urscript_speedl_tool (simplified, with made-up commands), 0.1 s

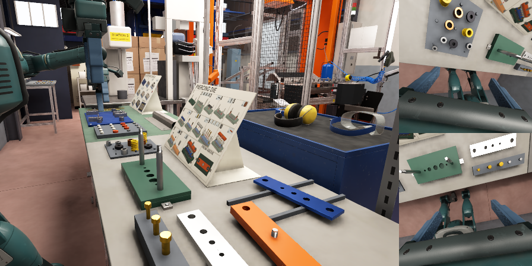R -203 20 508, 0 100 0, 44 0 -90, 110. L -362 145 964, 19 91 -37, 48 -41 -78, 110. Base. Camera 337, 0 25 97, 100 -1 0

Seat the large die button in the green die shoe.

right: speedl(in_tool([0.000, 0.000, 0.000, 0.00, 0.00, 0.00]), a=5)
right: rq_move(0)
left: speedl(in_tool([0.054, 0.098, 0.107, 0.23, -0.10, 0.29]), a=5)
left: rq_move(0)
set_base([0.000, 0.000, 0.00])
